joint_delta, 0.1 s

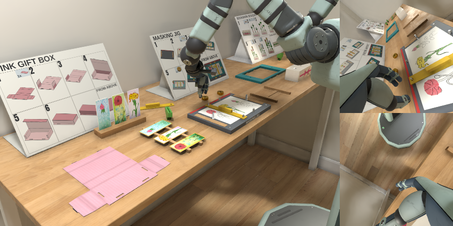R joints 144 0 27 132 48 -22 -82, 340 -272 121, 0 -93 -37, 0 37 -93, 81, tips 12 -10 103, 20 89 104, 5 90 105, -8 34 55. L joints 155 37 -45 114 -37 -29 -87, 365 395 88, -2 -4 -100, -65 76 -2, 30, tips 13 -18 104, 20 -60 105, 5 -60 105, -8 -34 55. Torso joints 680. Base. Camera -576 1011 531, 81 -41 -43, -45 -89 0

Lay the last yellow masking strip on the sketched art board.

R500501499501500501500499t500500500i500500500m500500500r500500500 L473543543404529527603501t500500500i500500500m500500500r500500500 B500500500
